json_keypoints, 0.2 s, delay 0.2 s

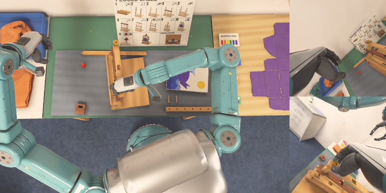R 382 34 332, 6 20 -98, 28 94 21, 16, tips 16 32 124, 24 62 125, 5 64 125. L 560 223 508, 0 0 -100, -91 42 0, 33, tips 15 -23 125, 24 -70 125, 7 -71 126. Base. Camera 188 13 1154, 16 -7 -98, -38 -93 0
{"right": {"points": [374.8, 9.6, 449.3, 376.6, 16.6, 328.1, 386.8, 50.4, 335.6], "thumb": [15.6, 32.0, 123.8], "index": [23.7, 62.1, 125.3], "middle": [5.3, 64.0, 124.9]}, "left": {"points": [560.2, 223.2, 628.1, 536.5, 234.5, 508.1, 584.2, 212.2, 508.1], "thumb": [15.5, -22.9, 124.6], "index": [23.8, -70.1, 125.2], "middle": [6.8, -71.0, 125.7]}, "base": [0.0, 0.0, 0.000]}

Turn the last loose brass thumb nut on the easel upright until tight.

{"right": {"points": [375.5, 10.4, 450.2, 377.0, 25.3, 330.6, 387.9, 42.7, 334.8], "thumb": [18.5, 58.9, 112.8], "index": [21.7, 48.7, 120.5], "middle": [5.3, 49.9, 118.9]}, "left": {"points": [560.4, 223.1, 628.1, 536.4, 234.6, 508.1, 584.5, 212.1, 508.1], "thumb": [15.6, -23.4, 124.7], "index": [23.8, -70.8, 125.1], "middle": [6.8, -70.9, 125.7]}, "base": [0.0, -0.1, 0.000]}
